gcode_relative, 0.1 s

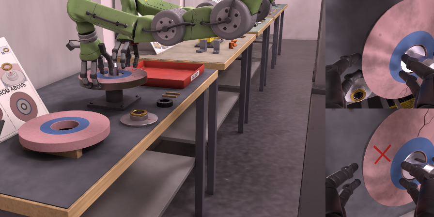R 618 -96 119, 0 34 -94, 0 94 34, 80, tips 18 -48 147, 18 48 147, -18 48 147, -18 -48 147. L 618 91 118, 0 -33 -94, 0 -94 33, 75, tips 18 48 147, 18 -43 147, -18 -42 146, -18 48 147. Base. Camera -55 1180 439, 36 -88 -33, -93 -37 -2

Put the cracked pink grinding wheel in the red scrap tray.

T1 G91 G1 X-0.1 Y-1.5 Z-0.4 A1.6 B0.0 C0.0 S80.2
T2 G91 G1 X-0.1 Y1.6 Z-0.5 A-1.6 B0.2 C0.1 S77.8
T2 M100 (index) 0.0 -1.5 0.0
